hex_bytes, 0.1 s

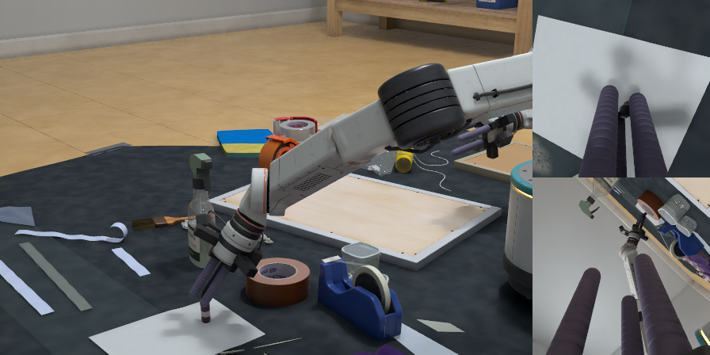R 444 525 1852, -86 17 -48, 15 99 8, 40. L -127 698 1395, -53 85 -3, 37 26 89, 15. Camera 753, 0 31 95, 100 1 0

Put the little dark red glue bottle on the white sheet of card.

800800800800800800A78800800800800800800BDD
